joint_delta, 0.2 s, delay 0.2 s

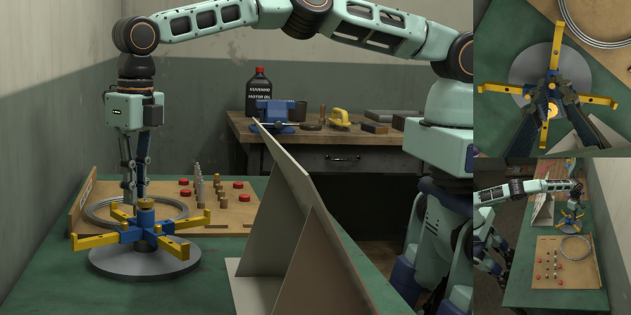R joints 1 73 40 41 -40 75 61, 705 145 967, 0 0 -100, -59 -81 0, 13. Torso joints 453. Base. Camera 640 1147 1249, -12 -97 -21, -99 11 4

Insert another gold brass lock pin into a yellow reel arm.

R499504499499500498500495 B500500500
